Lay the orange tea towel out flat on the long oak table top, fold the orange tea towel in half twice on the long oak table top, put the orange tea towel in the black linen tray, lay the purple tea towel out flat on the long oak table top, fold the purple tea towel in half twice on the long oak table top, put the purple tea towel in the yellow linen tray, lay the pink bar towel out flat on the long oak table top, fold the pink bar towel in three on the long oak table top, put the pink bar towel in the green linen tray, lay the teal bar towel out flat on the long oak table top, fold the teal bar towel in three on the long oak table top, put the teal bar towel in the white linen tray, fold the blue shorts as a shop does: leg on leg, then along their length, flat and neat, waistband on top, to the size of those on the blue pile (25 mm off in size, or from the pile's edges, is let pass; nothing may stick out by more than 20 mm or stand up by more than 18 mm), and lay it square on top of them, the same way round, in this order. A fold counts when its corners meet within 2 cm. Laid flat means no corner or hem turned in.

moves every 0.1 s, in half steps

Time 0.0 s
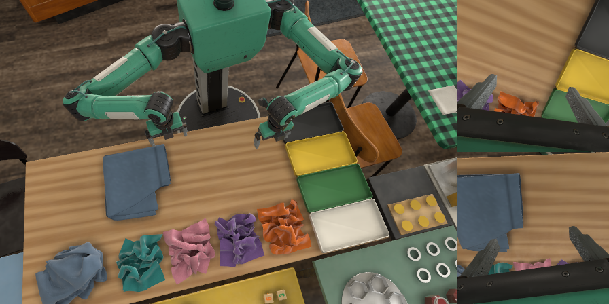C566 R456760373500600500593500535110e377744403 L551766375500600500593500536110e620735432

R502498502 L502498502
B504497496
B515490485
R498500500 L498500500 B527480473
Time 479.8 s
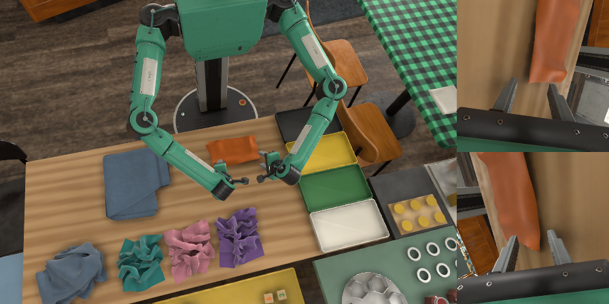C566 R504818370498575566517566427056e434739381 L548816379465574557482435573058e611750425

R487464507465500492524 L496468516465502492522
R487464507465500492500e448442501 L496468516465500492500
R487464505465500490500 L497470512465500492500
R489468507465500490500 L497474514467500493500
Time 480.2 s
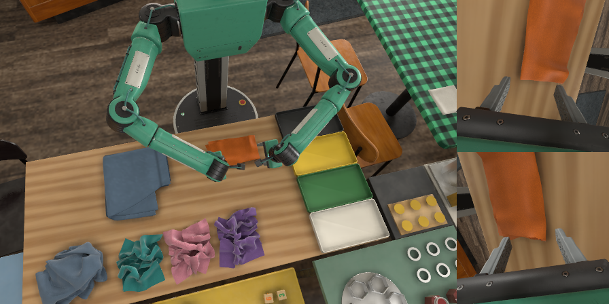C566 R501810371504590544521543412069e421727381 L547810382470589536479457588070e622743431

R488478521467500493500 L493482525467500491500
R484490539467500493500 L490492541467500491500e538474526
R481496546467500491500 L487498547467500493500
R479496546469500491500 L487500547469500493500
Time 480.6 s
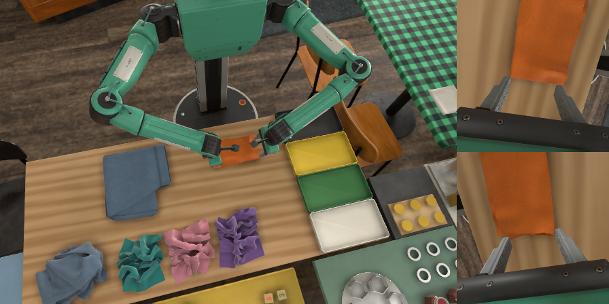C566 R498808379509597520523518404069e410719384 L545808390476596512477482596070e631737436

R479498546469500493500 L487498547469500493500
R482500542469500493500e473476511 L490498543469500493500
R489498527480500496500 L493496529480500496500
R497498510
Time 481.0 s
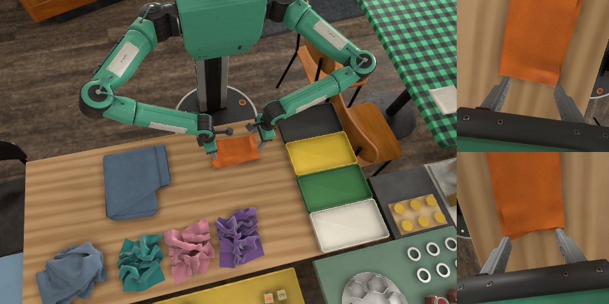C566 R495808386513599503523499403069e403714387 L543808397480598495477500597070e635735441

hold
hold
R494520538499500506493
R491542575497498514500
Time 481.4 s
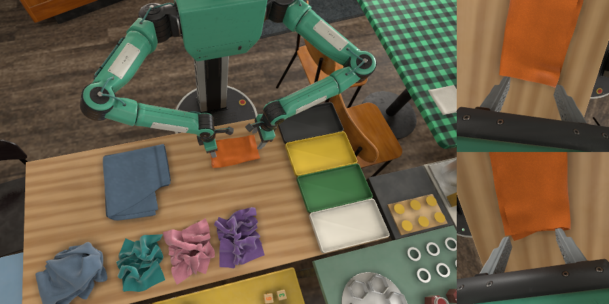C566 R494812390510599503523500403069e404715386 L543808397480598495477500597070e635735441

R491552592496498518500
R492546580496500518504e558520480
R495528552497500512504e541514488
R496510520498500504504e517506496
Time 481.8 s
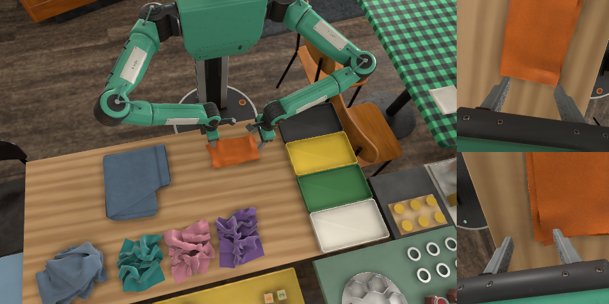C566 R493820404500600500524500403057e415719382 L543808397480598496477500597070e635735441

R498500504500500500504
R500496500500500500504
R500500502500500500504
R500498502500500500504
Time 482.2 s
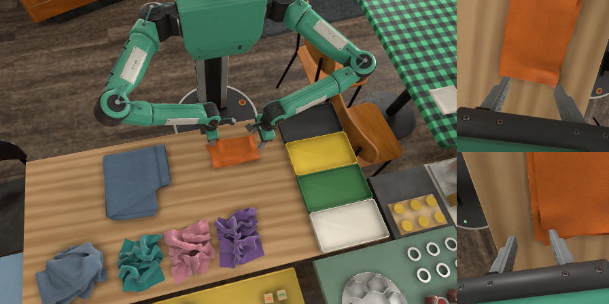C566 R493820404500600500524500403045e415719382 L543808397480598495477500597070e635735441

R500498502500500500504
R500498502500500500504
R500498502500500500504
R500498502500500500504
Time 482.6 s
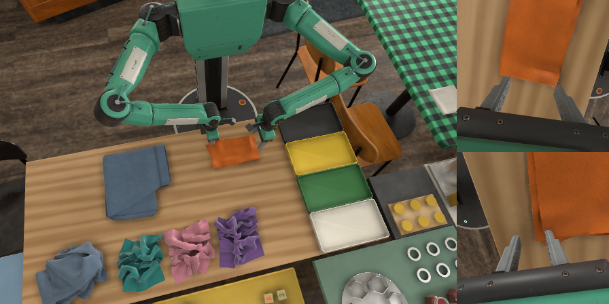C566 R493820404500600500524500403033e415719382 L543808397480598495477500597070e635735441

R500500500500500500504
R498500500500500500504
R498498502500500500504
R500498502500500500504
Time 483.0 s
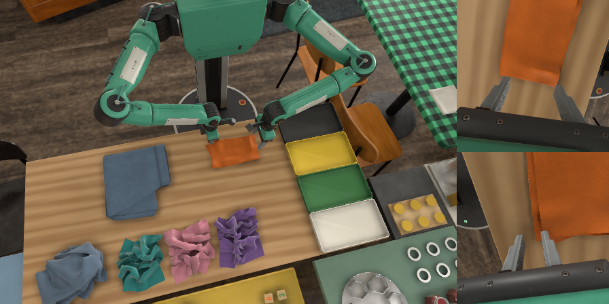C566 R493820404500600500524500403021e415719382 L543808397480598495477500597070e635735441

R500498502500500500504
R500498502500500500504
R500498502500500500504
R500498502500500500504
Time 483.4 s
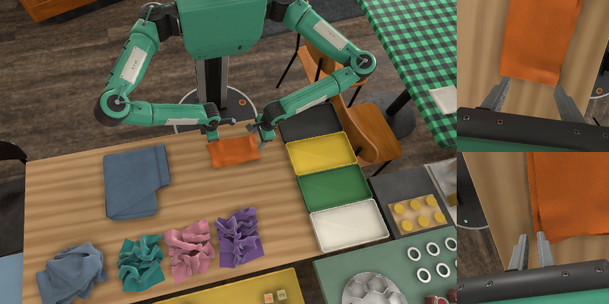C566 R493820404499600501524501403009e415719382 L543808397480598495477500597070e635735441

R500500502500500500504
R500500502500500500504
R500498502498500500504
R498502502498500500504
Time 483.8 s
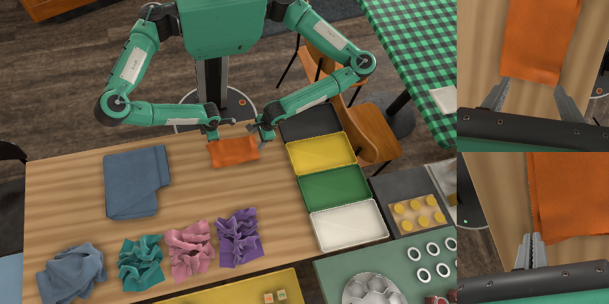C566 R493820404500600500524500403000e415719382 L543808397480598495477500597070e635735441

R498512500500500500504
R498520498500500500490
R498522498
R498520502
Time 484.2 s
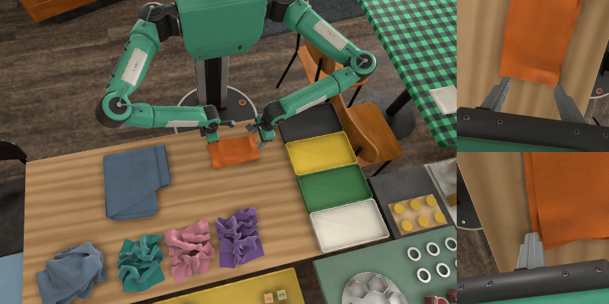C566 R492824403499600500524500403000e415722382 L543808397480598495477500597070e635735441

hold
R498504502
hold
hold
R494504499500502500500
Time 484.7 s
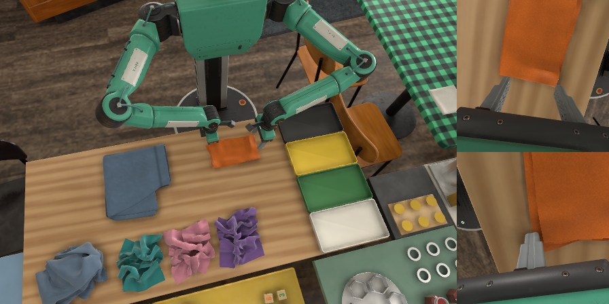C566 R492824403500600500523500403000e415723382 L543808397480598495477500597070e635735441

R490504495
R489506493500500500500
R489506493
hold
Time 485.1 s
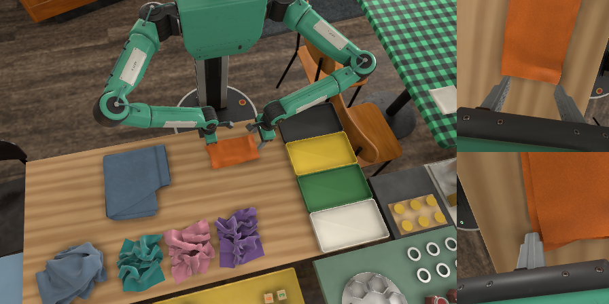C566 R491824402501600499523499403000e413722383 L543808397480598495477500597070e635735441

hold
hold
hold
R496486502
R496468502
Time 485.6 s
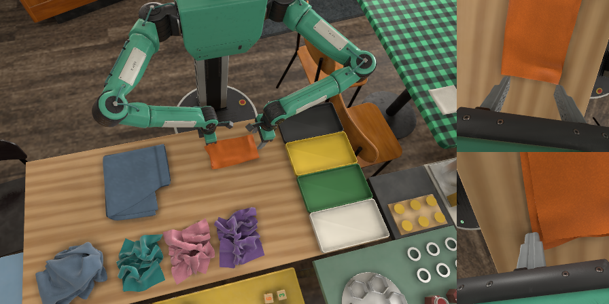C566 R491822402500600500523500403000e412722383 L543808397480598496477500597070e635735441

R498472502
hold
hold
R500498500
hold
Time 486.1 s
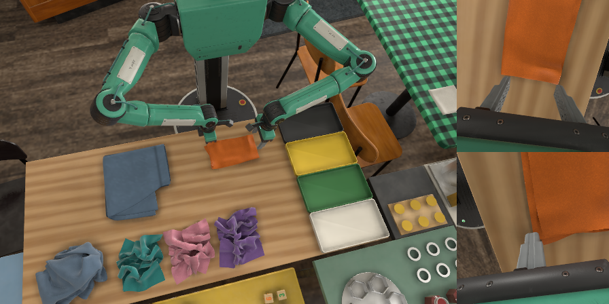C566 R490820402500600500523500403000e411720383 L543808397480598495477500597070e635735441

hold
R507478475500500500540
R515460449500500500540
R518452437500500500540
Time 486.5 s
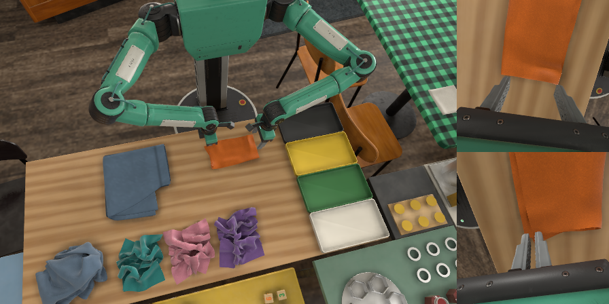C566 R492816396500600500523500403019e411717384 L543808397480598495477500597070e635735441

R516456441500500500540 L500500502
R510470465500500500540
R503488488500500500540
R500498502500500500521
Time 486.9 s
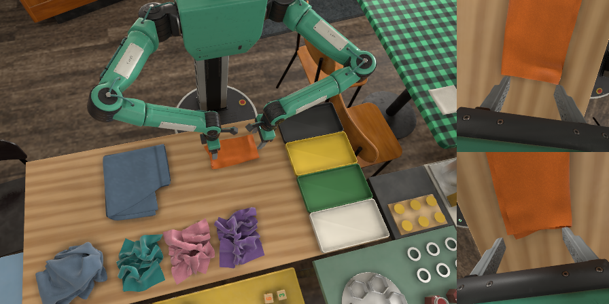C566 R494810388500600500523500403099e411713384 L543808397480598495477500597070e635735441

hold
hold
hold
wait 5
R497506508498514500493
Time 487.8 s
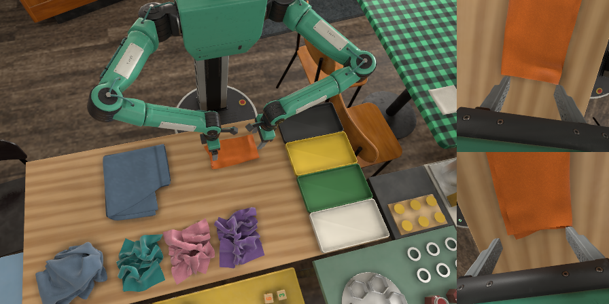C566 R494810388500600500523500403100e411713384 L543808397480598495477500597070e635735441

R493512513498530500500
R490516517500536500493
R488514517500536500493
R488516517500534500493
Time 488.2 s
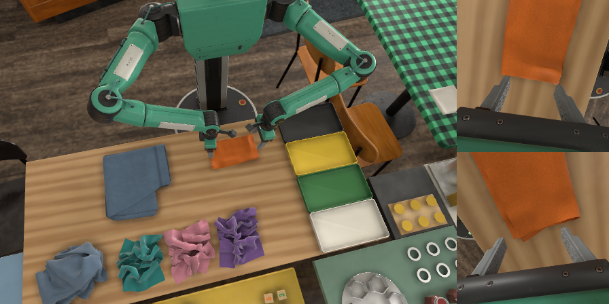C566 R492813391500600500499500400086e410716384 L543808397480598495477500597070e635735441

R490516517500534500493
R490514517500534500493
R490514517500536500493
R490514517500536500493
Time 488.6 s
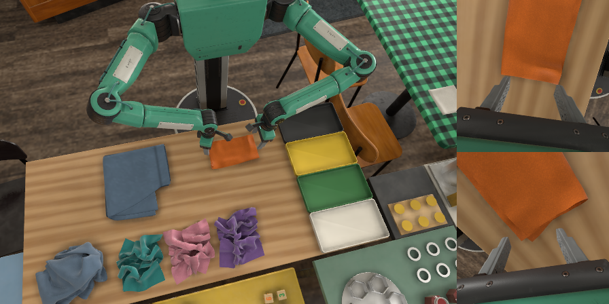C566 R490817394500600500473500404072e408720385 L543808397480598495477500597070e635735441

R492514515498534500493
R492514517500534500493e498514500
R492514515500532500493e496512500
R493508509500520500493e496510502
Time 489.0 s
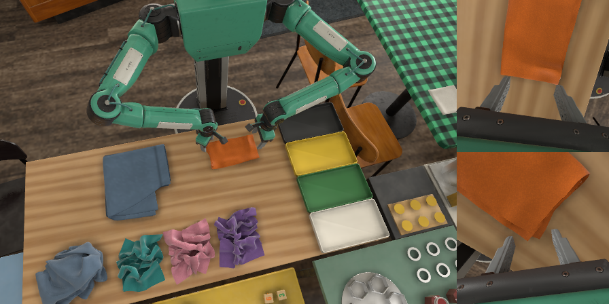C566 R489820397500600500450500413058e407724385 L543808397480598496477500597070e635736441

R497502506500506500493e498504500
R500500504500500500493
R500500502500500500493
R500498502500500500493
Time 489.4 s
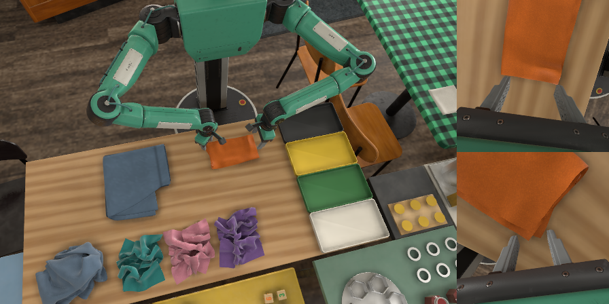C566 R488821398500600500447500415044e406724385 L543808397480598495477500597070e636736441

R500498502500500500493
R500498502500500500493
R500498502500500500493
R500498502500500500493
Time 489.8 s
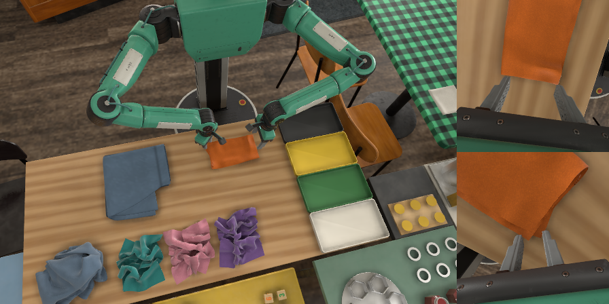C566 R488821398500600500447500415030e406724385 L543808397480598495477500597070e636736441

R500500502500500500493
hold
hold
hold
R500506502
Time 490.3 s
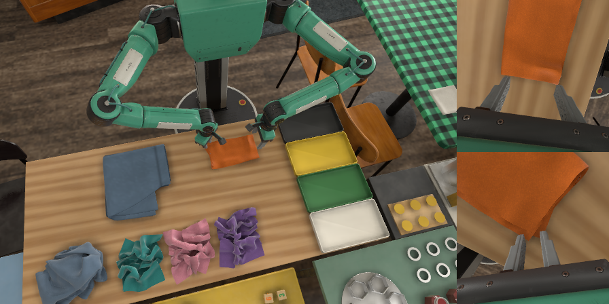C566 R488821398500600500447500415023e406724385 L543808397480598495477500597070e636736441

R500514504
R498520504
R498518502
R498510502
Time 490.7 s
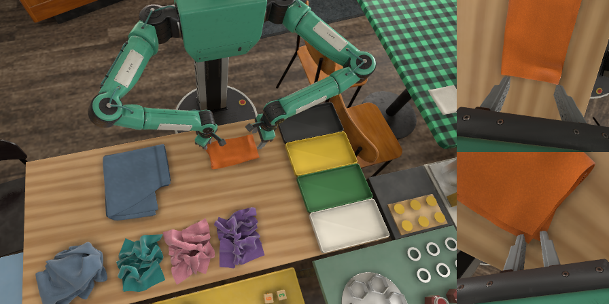C566 R488824398500600500447500415023e407727385 L543808397480598495477500597070e636736441

hold
hold
R498504502500498502496
hold
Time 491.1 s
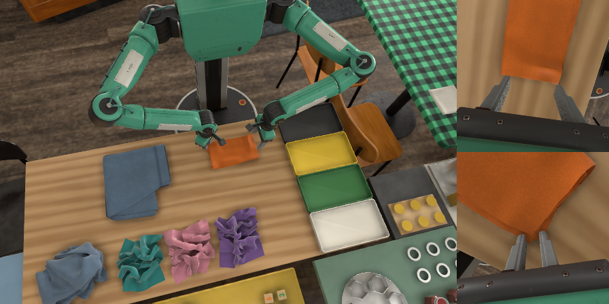C566 R488824398500600500448500414019e407727385 L543808397480598495477500597070e636736441

R498504502500500500496
hold
R498504502500500500496
R498504502500500502500
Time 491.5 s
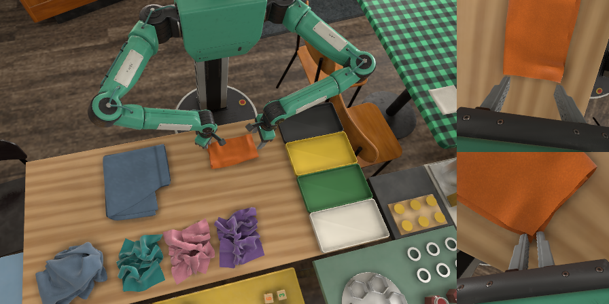C566 R488824398501600500448500414013e406727385 L543808397480598495477500597070e636736441

R498504502500500502497
hold
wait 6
R498494502
R498482504
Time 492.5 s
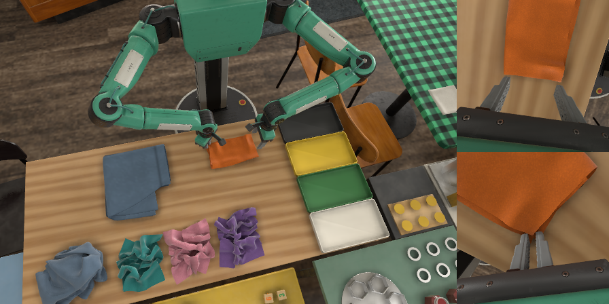C566 R488824398500600500448500414010e406726385 L543808397480598495477500597070e636736441

R500474504
R500474504
R500482502
hold
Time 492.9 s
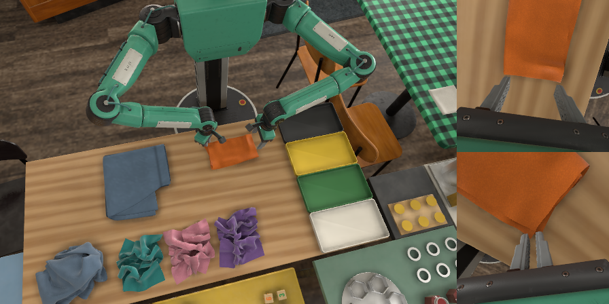C566 R488819398500600500448500414010e406724385 L543808397480598495477500597070e636736441

hold
hold
hold
R505494492500486500540e508488497
R508488483500472500540
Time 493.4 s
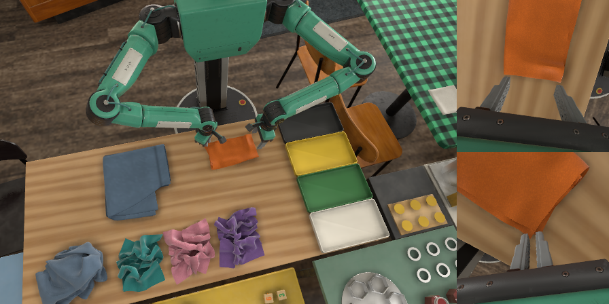C566 R488819398500600500451500413018e406723385 L543808397480598496477500597070e636736441

R510484481500466500540
R508484481500464500540
R508484479498464500529
R510486481500466500500
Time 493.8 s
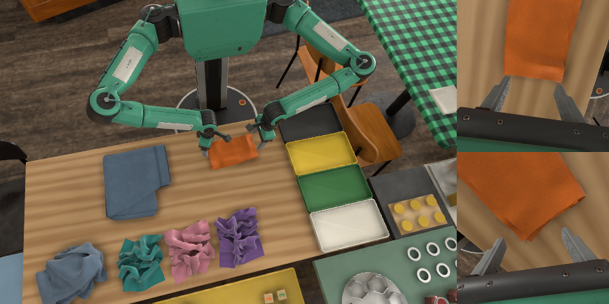C566 R490816393500600500476500403088e407720385 L543808397480598496477500597070e636736441

R512486481500466500500
R512484479500466500500e510482497
R510484479500466500500e512482497
R508484481500466500500
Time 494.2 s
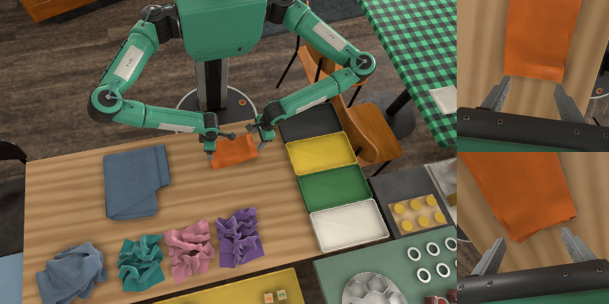C566 R493813388500600500501500400088e410716384 L543808397480598496477500597070e636736441

R510484481500464500500
R510488483500466500500
R505492488498480500500
hold
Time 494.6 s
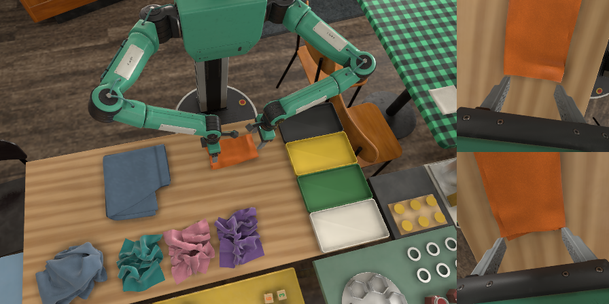C566 R495811384500600500523500403088e411715384 L543808397480598495477500597070e636736441

R500498502500500500500
R500498502
hold
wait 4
R509526495503500486496 L483534486498500500514
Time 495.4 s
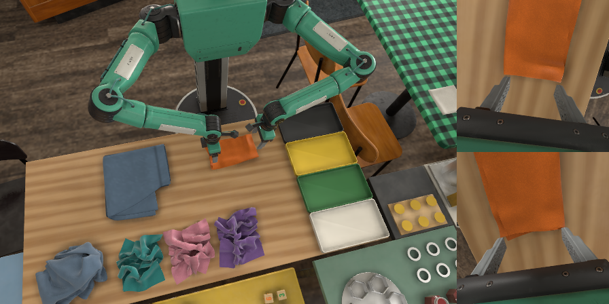C566 R495811384500600500523500403088e411715384 L543808397480598495477500597070e636736441

R515548487507500473500 L470564475
R507540489506502478500 L474550481
L491516493
R502498502498500498500 L500500504
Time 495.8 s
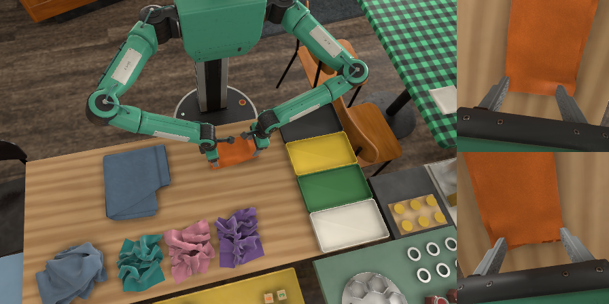C566 R496818382513599504523501403084e406722385 L539817392480598495477500597083e631742437

hold
hold
hold
hold
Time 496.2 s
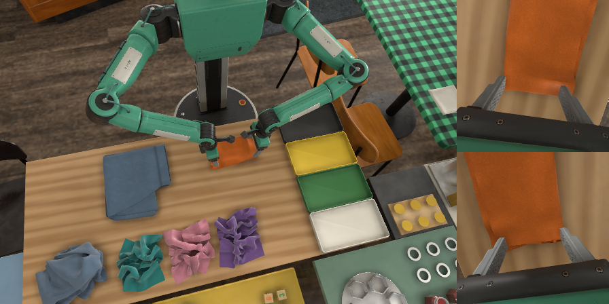C566 R497818382513599503523500403084e406722385 L539817393480598495477500597084e631742437

hold
R502498502
R504498502
hold
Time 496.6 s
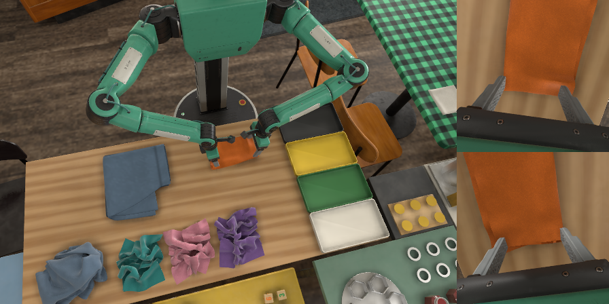C566 R497818382513599503523500403084e406722385 L539817393480598495477500597084e631742437

hold
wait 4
R500508504 L502506502
R497518506 L502516504
R498522504e508510497 L502522504
